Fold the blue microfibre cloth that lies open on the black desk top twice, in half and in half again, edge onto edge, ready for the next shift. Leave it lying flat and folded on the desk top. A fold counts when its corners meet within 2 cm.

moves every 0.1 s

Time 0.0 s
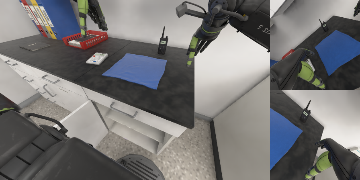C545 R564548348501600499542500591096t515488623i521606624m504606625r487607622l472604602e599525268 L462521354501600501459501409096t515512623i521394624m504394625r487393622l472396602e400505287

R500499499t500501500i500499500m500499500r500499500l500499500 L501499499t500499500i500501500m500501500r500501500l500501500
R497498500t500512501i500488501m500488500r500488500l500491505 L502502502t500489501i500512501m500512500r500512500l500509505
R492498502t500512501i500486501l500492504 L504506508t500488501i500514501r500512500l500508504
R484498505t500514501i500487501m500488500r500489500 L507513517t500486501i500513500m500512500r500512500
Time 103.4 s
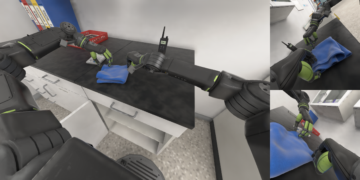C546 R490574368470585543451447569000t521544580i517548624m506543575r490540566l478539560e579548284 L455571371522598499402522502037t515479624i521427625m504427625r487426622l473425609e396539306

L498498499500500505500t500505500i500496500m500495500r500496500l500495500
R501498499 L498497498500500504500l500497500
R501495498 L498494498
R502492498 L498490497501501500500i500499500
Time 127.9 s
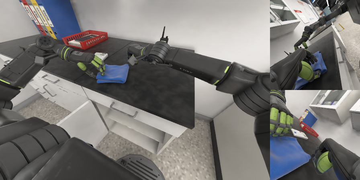C545 R493563368470585544451447569000t521544580i517548624m506543575r490540566l478539560e581540283 L455567344544590499410544503031t515476624i521430625m504430625r488430622l472428609e383561287

L503498495e499499498
L503497494
L502497493
L501496493
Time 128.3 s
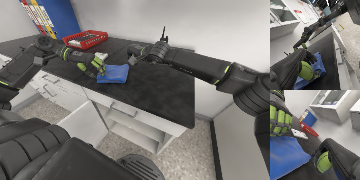C545 R493563368470585544451447569000t521544580i517548624m506543575r490540566l478539560e581540283 L456567343544590499410544503031t515476624i521430625m504430625r488430622l472428609e382562286

L501496494
L501497494
hold
hold
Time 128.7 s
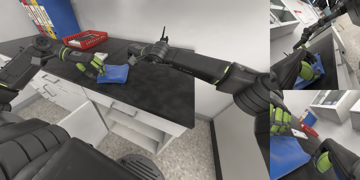C545 R493563368470585544451447569000t521544580i517548624m506543575r490540566l478539560e581540283 L456566341544590499410544503031t515476624i521430625m504430625r488430622l472428609e382563285

hold
L500498498
L500498496
L499499496
L497499497
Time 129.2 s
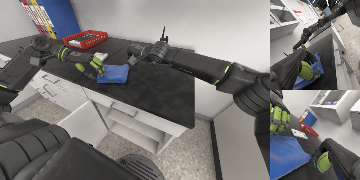C545 R493563368470585544451447569000t521544580i517548624m506543575r490540566l478539560e581540283 L455566340544590499410544503031t515476624i521430625m504430625r488430622l472428609e382564284

L495498498
L493497499
L492494501500501502500
L492490503500501503500
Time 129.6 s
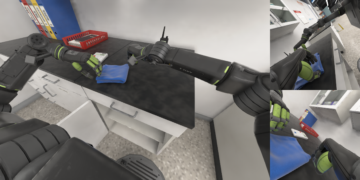C545 R493563368470585544451447569000t521544580i517548624m506543575r490540566l478539560e581540283 L452564340542591498409542503031t515476624i521430625m504430625r488430622l472428609e382564284

L497486507500501504500
L502485511501501505500
L507487513501502506500
L511489513500502505500
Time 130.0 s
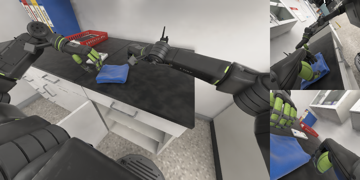C545 R494563368470585544451447569000t521544580i517548624m506543575r490540566l478539560e581540283 L452560345536593498407537505031t515476624i521430625m504430625r488430622l472428609e384555290

L513492514500501505500
L513495514501501505500
L513498513501501505500
L513499511501501504500
